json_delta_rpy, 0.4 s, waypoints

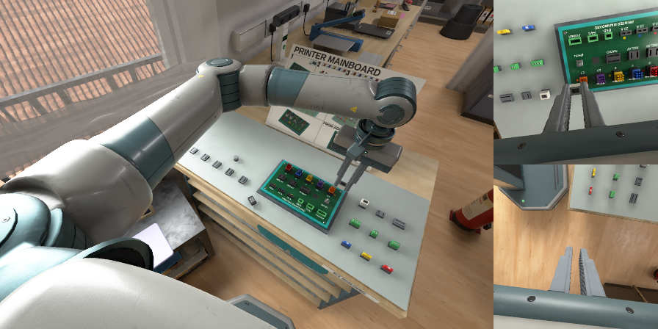R 344 -340 1088, 0 0 -100, 99 -16 0, 13. L 537 -56 934, 1 -1 -100, 17 99 -1, 18. Base. Camera 124 32 1424, 56 28 -78, 45 -90 0

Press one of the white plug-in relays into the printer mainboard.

{"right": {"position": {"x": -0.1, "y": -0.1, "z": -0.1}, "rotation": {"roll": -0.1, "pitch": 0.0, "yaw": 0.0}}, "left": {"position": {"x": -6.7, "y": 133.8, "z": -6.1}, "rotation": {"roll": 0.4, "pitch": 0.6, "yaw": 0.2}, "grip": 0.00}, "base": {"forward": 0.0, "left": -0.1, "turn_left": 0.0}}
